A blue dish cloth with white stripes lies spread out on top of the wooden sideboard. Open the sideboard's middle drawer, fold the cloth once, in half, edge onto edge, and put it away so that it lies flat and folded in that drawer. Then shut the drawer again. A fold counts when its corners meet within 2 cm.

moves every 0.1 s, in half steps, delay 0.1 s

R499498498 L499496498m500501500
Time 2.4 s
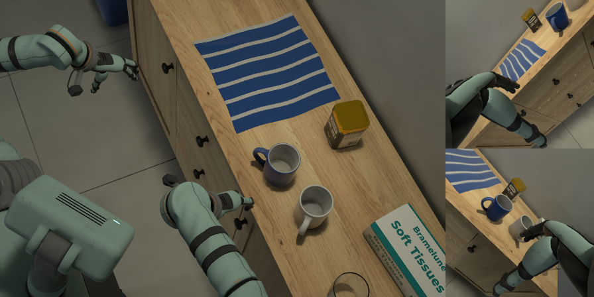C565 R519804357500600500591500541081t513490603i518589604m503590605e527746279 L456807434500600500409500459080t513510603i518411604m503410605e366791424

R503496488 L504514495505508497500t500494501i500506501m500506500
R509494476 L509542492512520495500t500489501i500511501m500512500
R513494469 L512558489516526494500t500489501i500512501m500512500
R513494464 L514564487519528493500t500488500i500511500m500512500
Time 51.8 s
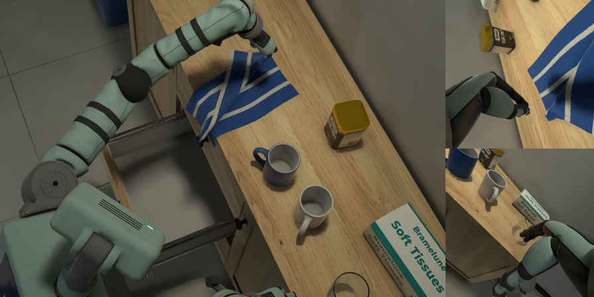C565 R540813310500600500591500541081t513490603i518589604m503590605e535775228 L545821473509586550418478552000t511465605i514457605m505463559e464805433

Lt502495498
Lm500500499
hold
hold
L495498496i501503499
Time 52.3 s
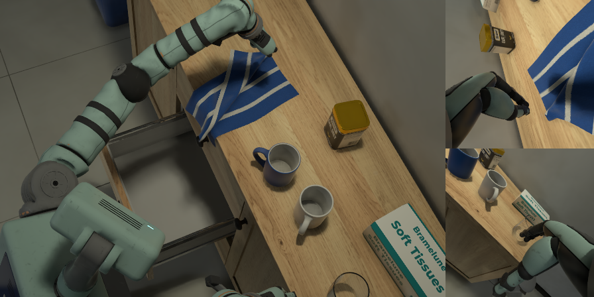C565 R540813311500600500591500541081t513490603i518589604m503590605e535775228 L545821473509586550418478552000t511466605i515458605m505463558e464805433

hold
Lt502495498i501502499
Lt502496499i500500499
Lt501498499i499499500m500500501
Lt501498499i499498500m500500502
Lm500500503
Li500498500
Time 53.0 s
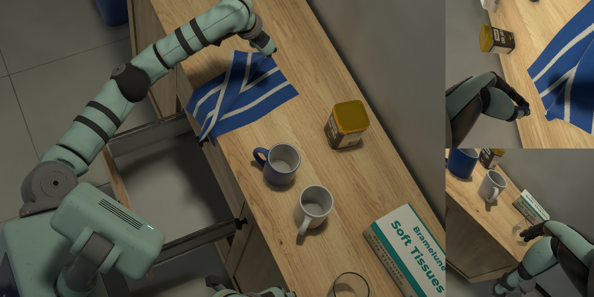C565 R540813311500600500591500541081t513490603i518589604m503590605e535775228 L545822473509586550417478552000t511467605i515459605m505463559e464806434

Lt501496499
Li500499500
hold
hold
Li500498500
hold
hold
hold
Lt501497499
hold
hold
Li500498500
Lt501496499
hold
hold
hold
hold
Lt501497499
hold
hold
hold
Lt501496499
hold
hold
hold
Lt501497499
hold
hold
hold
Lt501496499m500500499
hold
hold
hold
Lt501497499
hold
hold
hold
hold
Lt501496499
hold
hold
hold
Lt501497499
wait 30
Li500498500
hold
hold
Li501498500
Lt501499500i501494502m500500501
Lt501510502i500480504m499500513
Lt499530502i500463502m498486534
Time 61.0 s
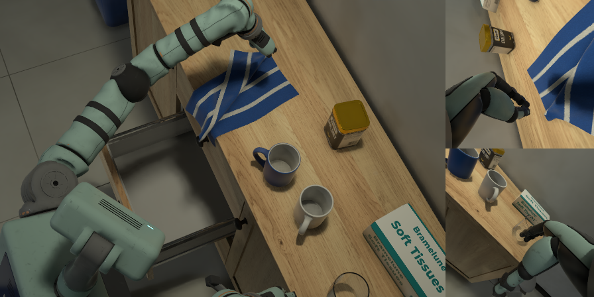C565 R540813311500600500591500541081t513490603i518589604m503590605e535775228 L545822473509586550418478552000t511467604i516457606m505463561e464806434

Lt501540499i502457497m498459542
Lt501534497i502470496m499450531
Lt502522496m500459513
Li501492498m500481502
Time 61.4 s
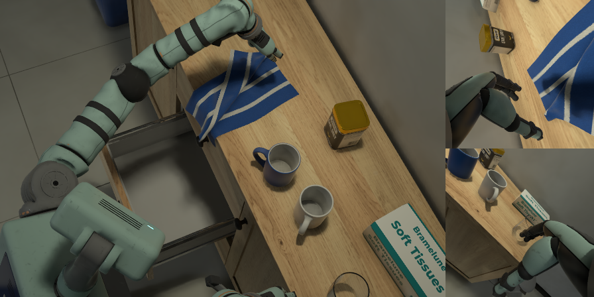C565 R540813311500600500591500541081t513490603i518589604m503590605e535775228 L545822473509586550418478552073t512505605i518415606m503424605e464806434

Lt500504499m500492500
Lt501500500i500501500m500500499
L493502502496500499500t500494501i500508501m500506499
L487510509492498498500t500488501i500514501m500511499
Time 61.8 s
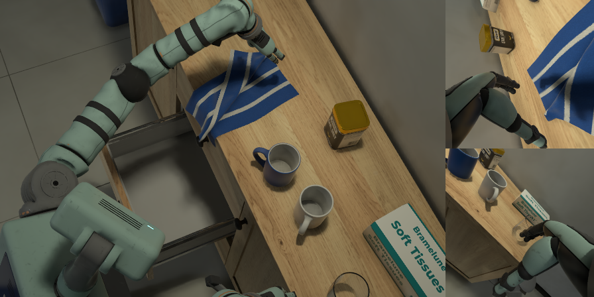C565 R540813311500600500591500541081t513490603i518589604m503590605e535775228 L544822473509586550418478552080t513511603i518412604m503413605e464806434

L484516512490494497500t500486501i500514501m500512500
L484518512488494497500t500486500i500512500m500513500
L486518511489496495500t500487500i500512500m500512500
L486518511491494495500t500488500i500511500m500512500
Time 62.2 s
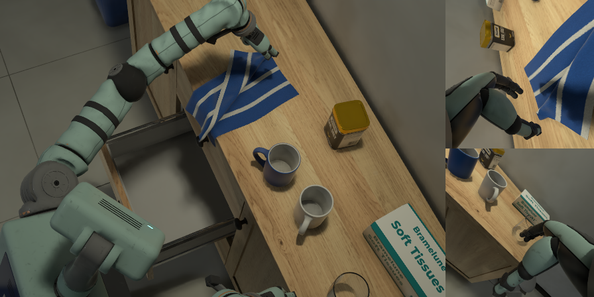C565 R540813311500600500591500541081t513490603i518589604m503590605e535775228 L542826476509590543415484551055t513495604i518428605m503427605e462807435

L484518512490494497500t500489500i500505500m500507500
L484518512490496497500t500496500i500505500m500505500
L484516512490494497500t500497500m500503500
L484518512490494497500t500501500i500502500m500501500
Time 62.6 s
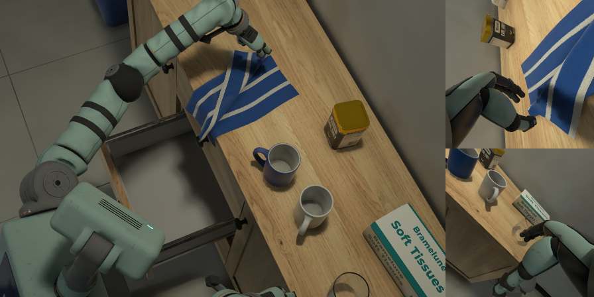C565 R540813311500600500591500541081t513490603i518589604m503590605e535775228 L539831479510593537413490548035t513485604i518437605m503437605e460810436

L484518512491496495500t501491499i500506499m500503500
L484516512489494495500t500498500i500501500m500501500
L485518510488494497500t500494499i500504499m500502499
L486518511490496497500t500502500i500498500m500500501
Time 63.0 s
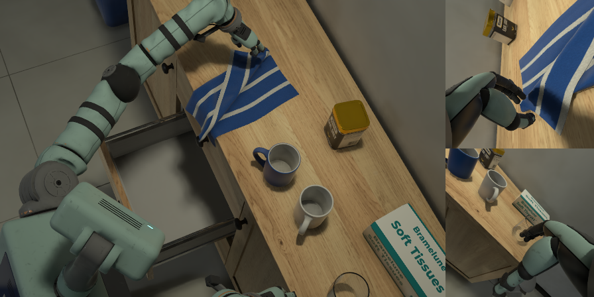C565 R540813311500600500591500541081t513490603i518589604m503590605e535775228 L536836482511595529411497545028t513481604i518441605m504439605e458812436

L486518511491496495500
L485518510491494495500t500503501m500499501
L485520508492494498500
L490524505
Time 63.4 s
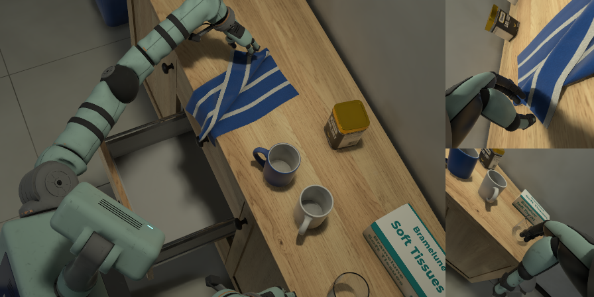C565 R540813311500600500591500541081t513490603i518589604m503590605e535775228 L533841485513597522409503541030t513482604i518440605m503439606e457813437

L494528500498500499500
L497530497
L497520495
L497506495
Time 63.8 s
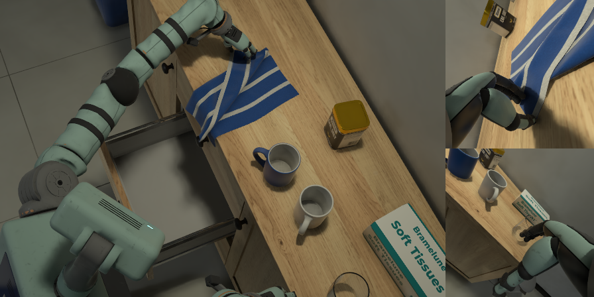C565 R540813311500600500591500541081t513490603i518589604m503590605e535775228 L533847486514597521409504541031t512483605i518440605m503439606e457816436

hold
Lt502500500
Li500499501
L499506498499498502500t503500500
L499506498503498505500
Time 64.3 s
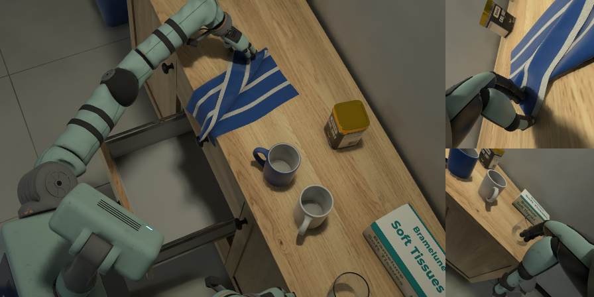C565 R540813310500600500591500541081t513490603i518589604m503590605e535776228 L533847485513597521409504541031t511483604i518440605m503439606e457816436

Lt503499500
Lt502499500
Li500497500
hold
Lt500499500i500499500m500502499
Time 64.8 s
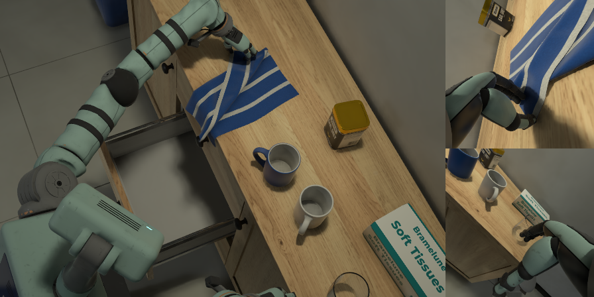C565 R540813310500600500591500541081t513490603i518589604m503590605e535776228 L533847485511597522408502540030t513482604i517440605m503439606e457816436

Lt500495500i500503500m500506499
hold
Lt500496500
Lt500496500i500504500m500504500
Lt500496500m500504500
Lt500496500
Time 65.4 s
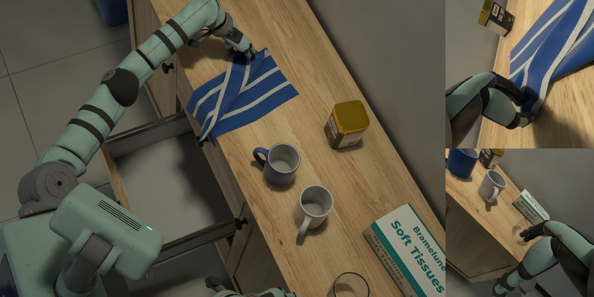C565 R540813310500600500591500541081t513490603i518589604m503590605e535776228 L533847485512597522408502540023t513479604i517441605m504445605e457816436

Lt500496500i500504500m500504500
Lt500496500m500504500
Lt500496500i500504500m500504500
Lt500496500i501505500m500504500
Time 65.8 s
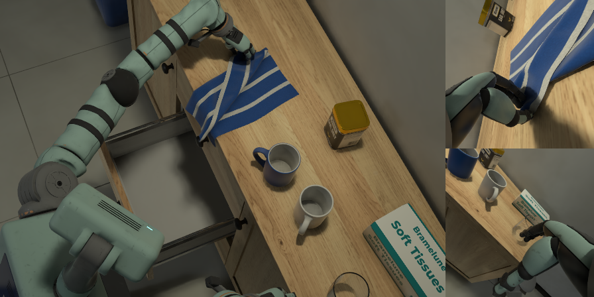C565 R540813310500600500591500541081t513490603i518589604m503590605e535776228 L533847485512597522408502540015t513474604i517442605m504450605e457816436

Lt500496500m500504500
Lt500496500i500506500m500504500
Lt500496500i500507499m500504500
L496508501501500504500t500496500i500508499m500504500
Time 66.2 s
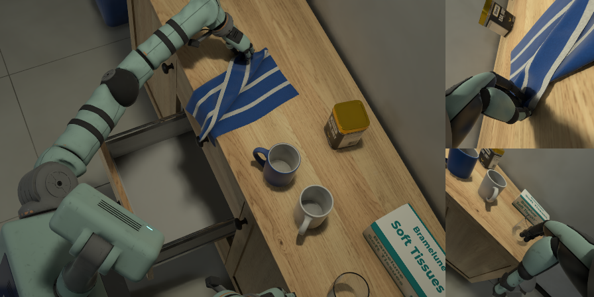C565 R540813310500600500591500541081t513490603i518589604m503590605e535775228 L533847485512597522408502540008t513469604i518443606m504454605e457816436

Lt500496500i500508499m500505500
Lt500495500m500505500
Lt500495500i500507500m500505500
Lt500493499i500507499
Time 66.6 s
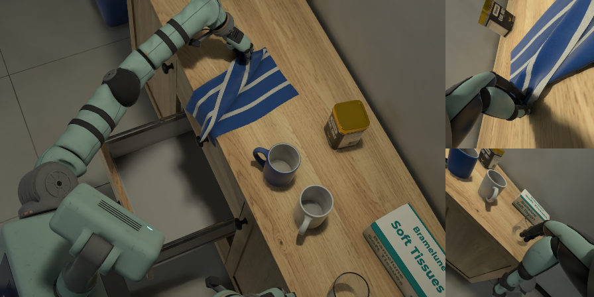C565 R540813310500600500591500541081t513490603i518589604m503590605e535776228 L533847485511597522408502540001t513467605i517447606m503458606e458815436

L493510502t500493499i501508499
L493510502i501510499
Lt499497499
Li500510498
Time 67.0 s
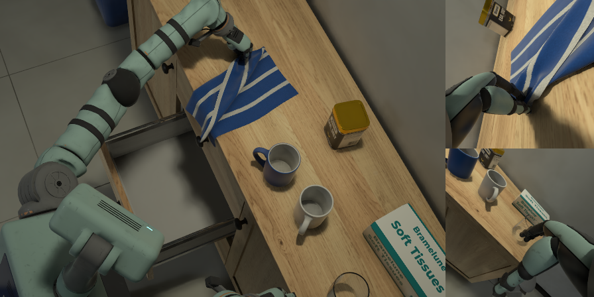C565 R540813310500600500591500541081t513490603i518589604m503590605e535775228 L533847485511597522408502540000t514465606i518451607m503458607e458815436

Lt500486496i499510497m501506497
Lt502473489i498518492m501510494
Lt504462480i497524487m502514491
Lt504461478i497526486
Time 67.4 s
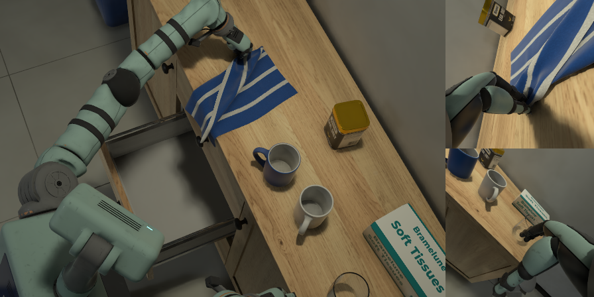C565 R540813310500600500591500541081t513490603i518589604m503590605e535776228 L533847485511597522408501540000t514465606i518453607m504459607e458815436

hold
hold
Lm501508495
Lt504463479m500503498
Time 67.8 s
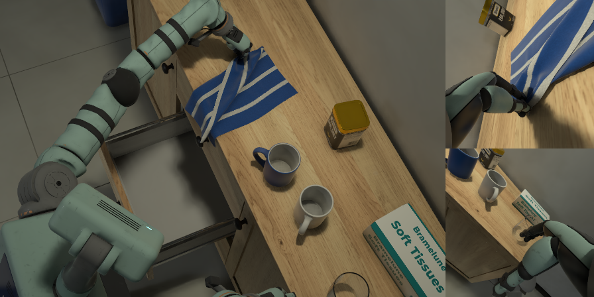C565 R540813310500600500591500541081t513490603i518589604m503590605e535776228 L533847485511597522408501540000t514463605i518452607m504470601e458815436

L497502497
L500488494503502503500
L505474489506506502500
L507460483510508503500t503467483i497525488m500500501
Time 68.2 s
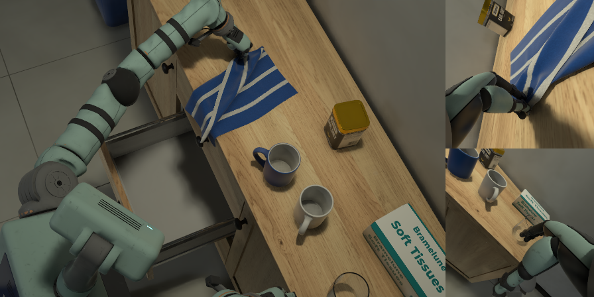C565 R541813311500600500591500541081t513490603i518589604m503590605e535776228 L533846485510597523409500541000t514463605i519452607m504471599e458815436

L509452478513512504500t501474489i497520492m500497502
L511450476513516504500t502482493i498517494m500496503
L516454475515518506500
L518456476517518507500
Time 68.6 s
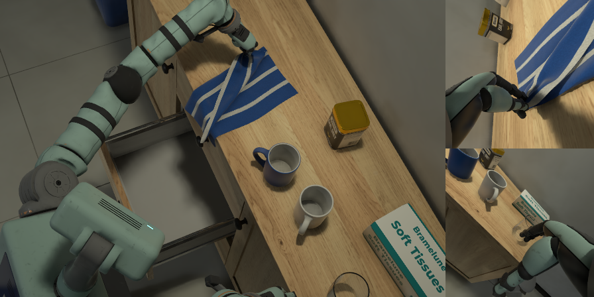C565 R540813311500600500591500541081t513490603i518589604m503590605e535775228 L536837482510595530413494549000t513459604i521452607m504470601e460811436

L516454474517518505500
L515456471517518505500i494515494
L515456471517518505500
L517456472517518505500
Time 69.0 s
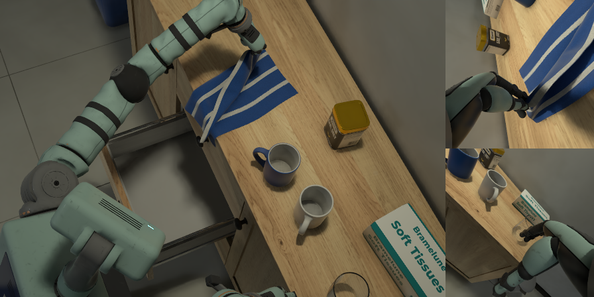C565 R540813311500600500591500541081t513490603i518589604m503590605e535775228 L540828477511590541421483559000t513459604i522453607m504469602e464807434

L513470479513514504500
hold
L497496497
hold
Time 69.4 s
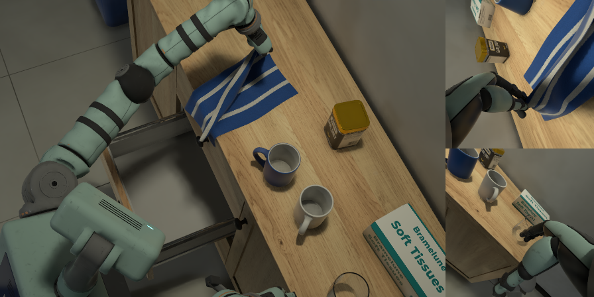C565 R540813311500600500591500541081t513490603i518589604m503590605e535775228 L543821473513587548428475564000t512459604i521452607m504469601e467803432

hold
hold
L507492490504504501500
L516488482510510503500
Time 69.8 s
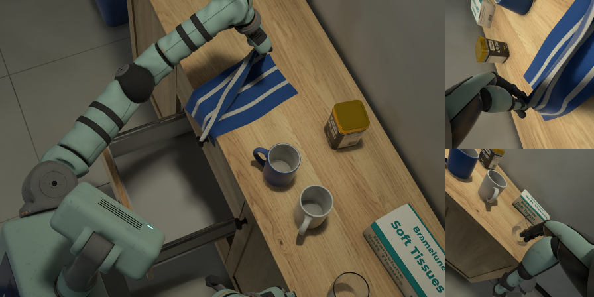C565 R540813311500600500591500541081t513490603i518589604m503590605e535775228 L543821474513587548428475564000t512459604i521452607m504469601e467803432

L522502475513514504500
L526520474515516505500
L526532474517518505500
L526534476515516505500
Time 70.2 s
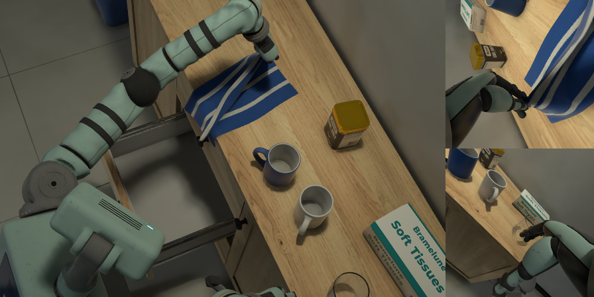C565 R540813311500600500591500541081t513490603i518589604m503590605e535775228 L549823470515582555435467568000t512459604i521452607m504469601e470804429

L525534478513514504500
L523534480513516504500
L522534482513516504500
L522532482513514504500
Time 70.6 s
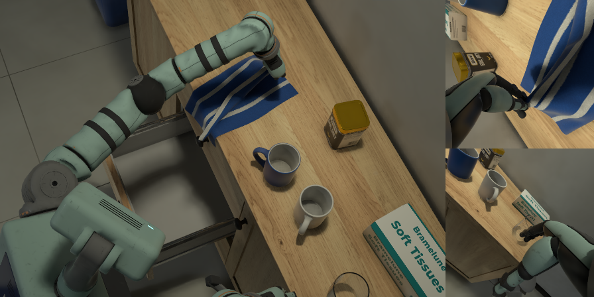C565 R540813311500600500591500541081t513490603i518589604m503590605e535775228 L555831466520576561445457572000t512459604i521452607m504469601e473808427

L520532481513512504500
L517532484512512503500
L509518490508508502500
hold
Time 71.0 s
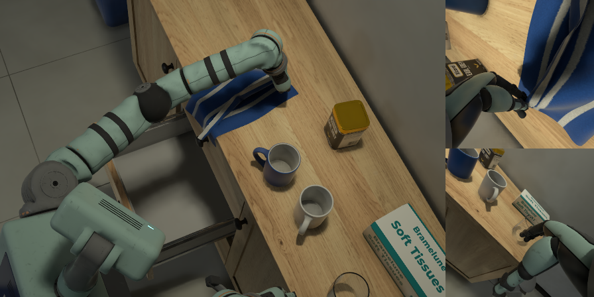C565 R540813311500600500591500541081t513490603i518589604m503590605e535775228 L561839462524571566454448572000t512458604i521452607m504469601e477812424

L497496497
hold
L497498497
hold
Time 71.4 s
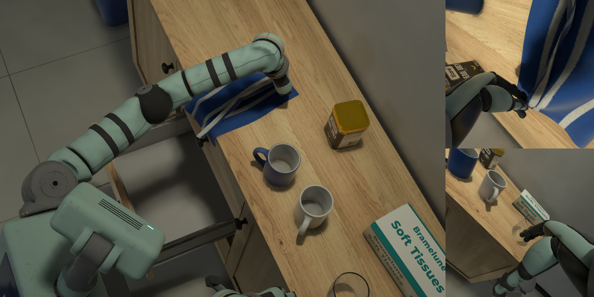C565 R540813311500600500591500541081t513490603i518589604m503590605e535775228 L561839462524570567455447572000t512458604i521452607m504469601e477812424

hold
hold
L497496497
L502502492
L510508488
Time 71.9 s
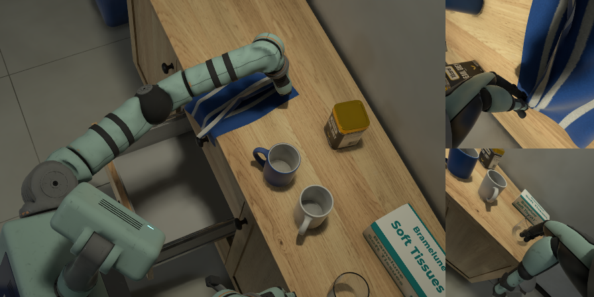C565 R540813311500600500591500541081t513490603i518589604m503590605e535775228 L561840462524570567455447572000t512458604i521452607m504469601e477812424

L512510487
L512510487
L513510485
L510510486
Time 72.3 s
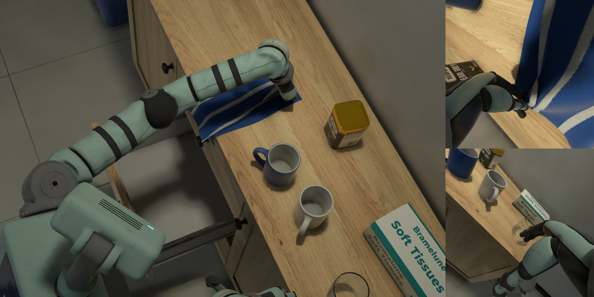C565 R540813311500600500591500541081t513490603i518589604m503590605e535775228 L565843460524570567455447572000t512458604i521452607m504469601e480812421

L504504493t502493497i496510496m499492503
Lt501509501i497498499m500480505
Lt501520501i498489499m500475506
Lt502520501i498486499m499473506
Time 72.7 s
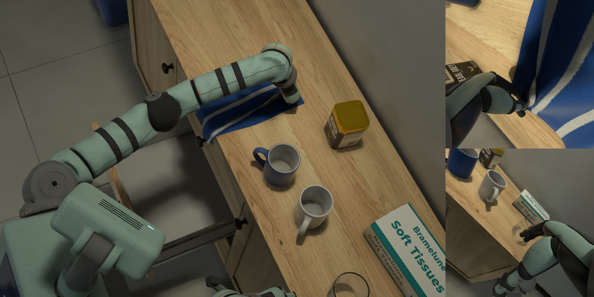C565 R540813311500600500591500541081t513490603i518589604m503590605e535775228 L567844459524570567455447572000t512457603i519449607m504466600e482812419

L495498496t500523500i498491497m499480503
Lt499512500i499496499m500491500
Lt499506500i500500499
Lt499502500m500498500
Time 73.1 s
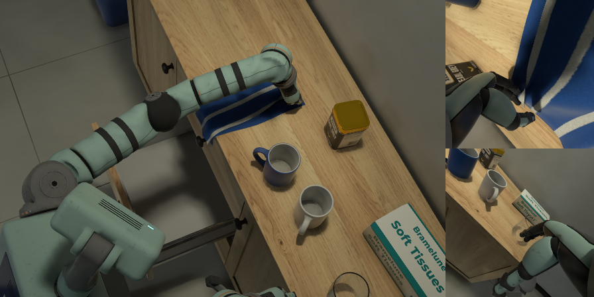C565 R540813311500600500591500541081t513490603i518589604m503590605e535775228 L567844459524570567455447572027t513481604i517439605m503441605e482812419

Li500501500
Lt500499500
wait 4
L494496498
hold
hold
L495496496
hold
Lt500498500i500501500m500503500
Lt500496500i500503500m500505500
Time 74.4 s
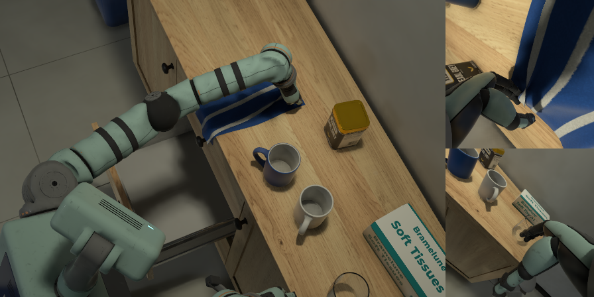C565 R540813311500600500591500541081t513490603i518589604m503590605e535775228 L566844459524570567455447572027t513481604i517440605m503440605e482812419

Lt500496500i500503500
Lt500496500i500504500m500505500
Lt500496500i500503500m500505500
Li500504500m500505500
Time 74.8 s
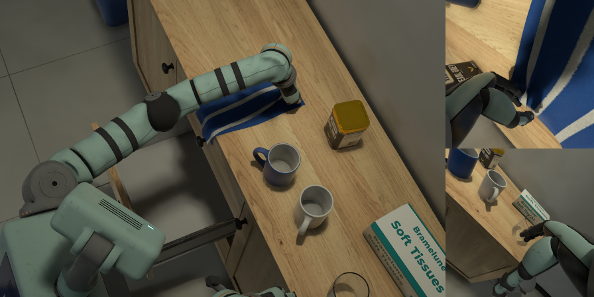C565 R540813311500600500591500541081t513490603i518589604m503590605e535775228 L567844459524570567455447572018t513476604i517444605m503446605e482812419

Lt500496500i500504500m500505500
Lt500496500m500505500
Lt500496500i500504500m500505500
Lt500496500i500504500m500505500
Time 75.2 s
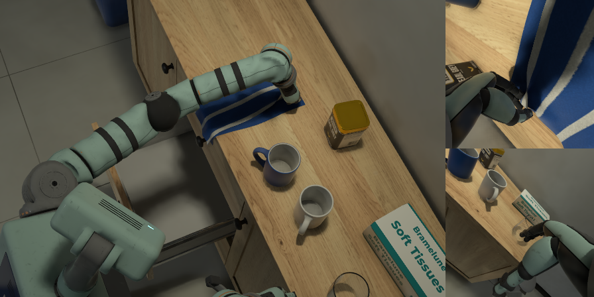C565 R540813311500600500591500541081t513490603i518589604m503590605e535775228 L567844459524570567455447572009t513472604i517448605m503452605e482812419

Lt500496500m500505500
Lt500496500i500504500m500505500
Lt500496500i500504500m500505500
Lt500496500i500504500m500505500
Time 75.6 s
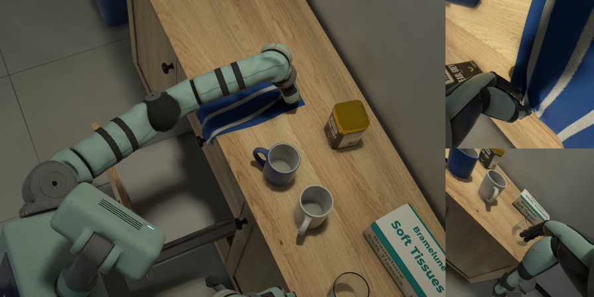C565 R540813311500600500591500541081t513490603i518589604m503590605e535775228 L567844459524570567455447572000t513468604i517452605m503458606e482812419

Lt500495500i500505500
Lt500494500i500505500
Lt500493499i500506499
Li500508498
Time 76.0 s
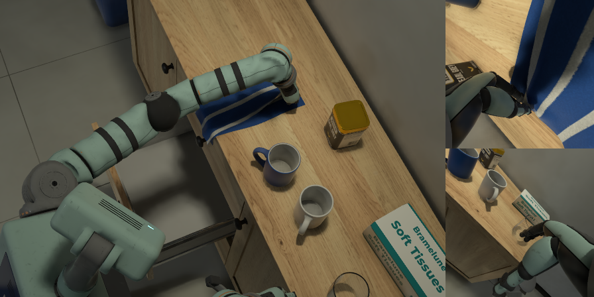C565 R540813311500600500591500541081t513490603i518589604m503590605e535775228 L567844459524570567455447572000t513466606i518454607m503461606e482812419

Lt501484494i499512495m501505497
Lt503472487i498519491m501509494
L494494498t504462479i497525486m501512492
L485478500496496499500i497525487m501509494
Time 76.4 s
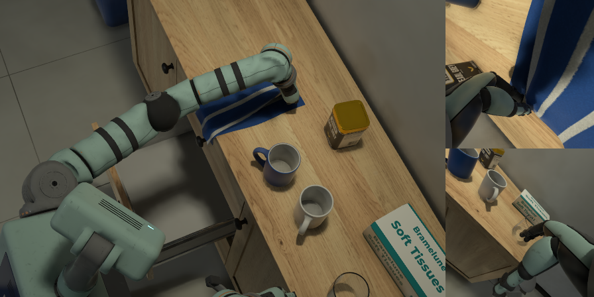C565 R540813311500600500591500541081t513490603i518589604m503590605e535775228 L566844459524570567455447572000t513465606i518455606m504465603e482812419

L477460501492492498500
L474454505491490495500
L473452507491490495500t505466480
L471450506488490497500m501506496e487476515
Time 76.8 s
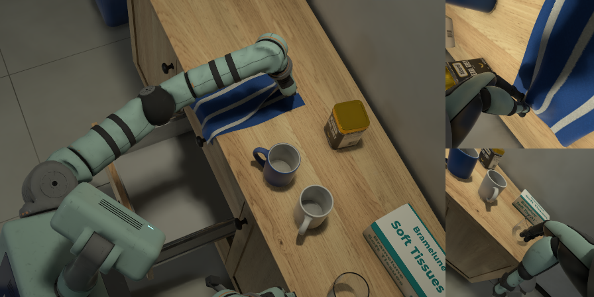C565 R540813311500600500591500541081t513490603i518589604m503590605e535775228 L562837460522573565450452572000t512463605i519454607m504467603e479811422

L471448506488488497500
L471446508488488497500
L472444509488488497500
L471448508488486497500
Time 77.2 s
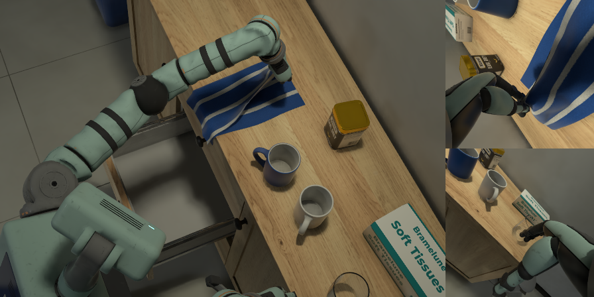C565 R540813311500600500591500541081t513490603i518589604m503590605e535776228 L557826462518578560442459571000t512463605i519454607m504467603e475806426

L473452507488488497500
L482468503492494498500
L492488500
hold
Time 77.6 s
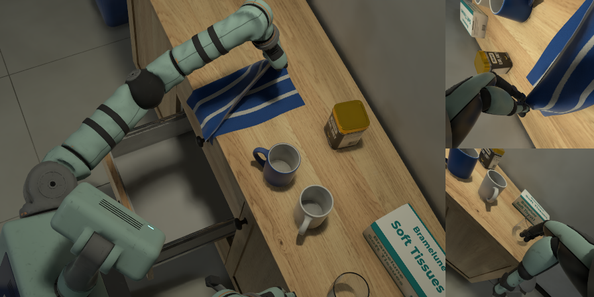C565 R540813311500600500591500541081t513490603i518589604m503590605e535776228 L552818463516582556437465569000t512462605i519454607m504467603e473801428

hold
hold
hold
hold
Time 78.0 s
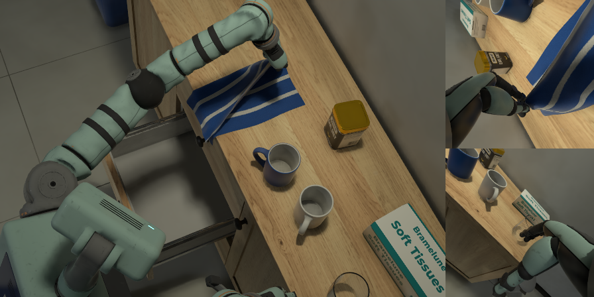C565 R540813311500600500591500541081t513490603i518589604m503590605e535776228 L552818463516582556437465569000t512462605i519454607m504467603e473801428

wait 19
L513512485506506502500
L527528473512512503500
L531536472515514505500
L531538472513514504500
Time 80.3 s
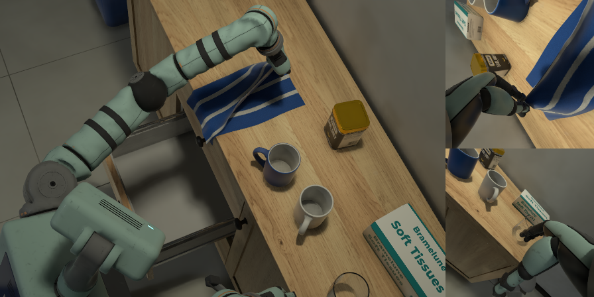C565 R540813311500600500591500541081t513490603i518589604m503590605e535776228 L556821461518579558440461570000t512462605i519454607m504467603e475803426

L528538475512512503500
L523536478512512503500
L523536478512512503500
L523538480512512503500
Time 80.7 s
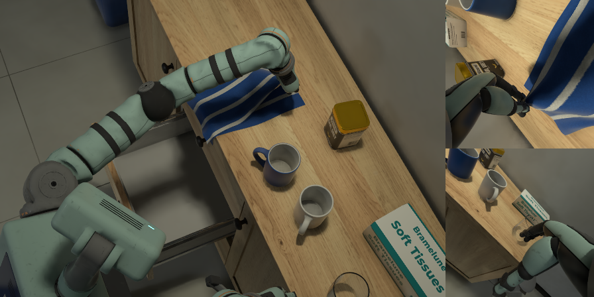C565 R540813311500600500591500541081t513490603i518589604m503590605e535776228 L563830456521574564449452572000t512462605i519454607m504467603e479807422

L520536483508508502500
L517530484504504499500
L515526486
L512524487
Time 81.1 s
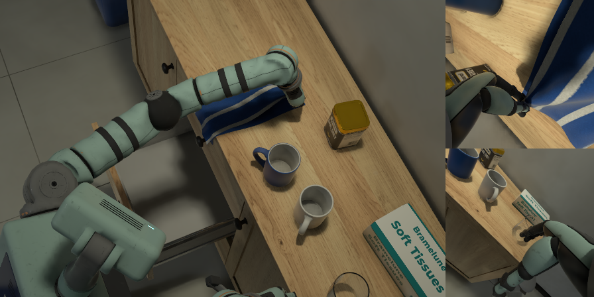C565 R541813311500600500591500541081t513490603i518589604m503590605e535776228 L569839452524570567455447572000t512462605i519454607m504467603e483810418

L507512492
L499500496
hold
hold
